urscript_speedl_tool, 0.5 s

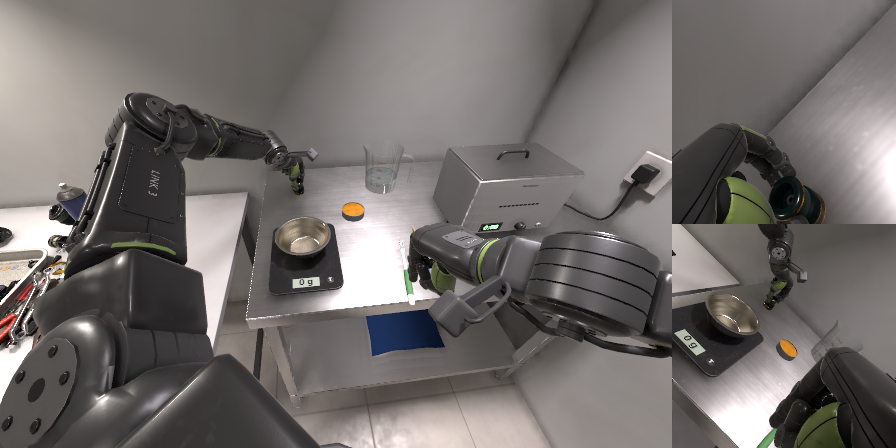R 126 334 249, -8 98 20, -36 -22 91, 0, tips 21 44 80, 17 48 124, 6 44 74, -10 40 66, -22 38 60. L -127 466 728, 3 99 13, -14 13 -98, 31, tips 15 -23 124, 23 -71 125, 6 -67 125, -10 -40 66, -21 -39 60. Camera 1356, 0 67 74, 100 0 0

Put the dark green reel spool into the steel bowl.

speedl(in_tool([0.000, 0.000, 0.000, 0.00, 0.00, 0.00]), a=5) # right
rq_move(255) # right
set_thumb([0.000, 0.000, 0.000]) # right
set_index([0.000, 0.000, 0.000]) # right
set_middle([0.000, 0.000, 0.000]) # right
set_ring([0.000, 0.000, 0.000]) # right
set_little([0.000, 0.000, 0.000]) # right
speedl(in_tool([0.000, -0.004, -0.031, 0.00, 0.00, 0.00]), a=5) # left
rq_move(197) # left
set_thumb([0.000, -0.013, -0.003]) # left
set_index([0.000, 0.009, 0.000]) # left
set_middle([0.000, 0.008, -0.003]) # left
set_ring([0.000, 0.000, 0.000]) # left
set_little([-0.001, 0.000, -0.002]) # left
